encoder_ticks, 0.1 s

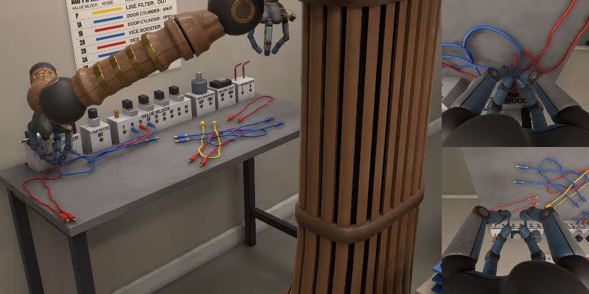R joints 70 62 -71 125 70 -115 -1, 569 -367 275, 11 1 -99, 70 71 8, 33, tips 0 -26 178, 26 0 179, 0 26 179, -26 0 179. L joints 62 66 -91 85 63 -82 -18, 732 449 50, 10 0 -100, -74 66 -7, 0, tips 0 7 180, 13 -2 181, 5 -11 175, -11 1 174. Torso joints 383. Base. Camera -835 1109 766, 69 -60 -40, -67 -74 -4
2843,2748,1235,3471,2841,735,2034,33,0,-26,178,26,0,179,0,26,179,-26,0,179,2750,2794,1010,3010,2768,1121,1848,0,0,7,180,13,-2,181,5,-11,175,-11,1,174,383,0,0,2048

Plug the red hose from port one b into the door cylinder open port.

2842,2748,1235,3471,2841,735,2034,33,0,-26,178,26,0,179,0,26,179,-26,0,179,2745,2795,1012,3003,2766,1123,1846,0,0,-22,158,-30,0,146,0,18,153,16,0,154,383,0,0,2048
